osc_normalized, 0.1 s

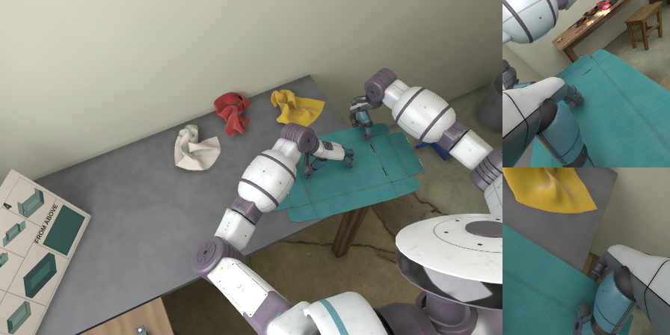R 812 -269 734, -51 1 -86, 86 -2 -51, 24, tips 24 28 133, 25 89 135, 8 55 93. L 693 -80 757, 1 -2 -100, 3 100 -2, 119, tips 22 21 148, 30 -137 150, 6 -137 151. Base. Camera 47 354 2007, 51 -12 -85, -29 -96 -4

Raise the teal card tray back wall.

[-0.004, 0.003, 0.018, 0.000, 0.000, 0.000, 0.60, 0.000, 0.000, 0.000, 0.000, 0.000, 0.000, 0.000, 0.000, 0.000, 0.000, 0.000, 0.000, 0.000, 0.000, 0.000, -1.00, 0.000, 0.000, 0.000, 0.000, 0.000, 0.000, -0.007, 0.000, -0.007, 0.000, 0.000, 0.000]
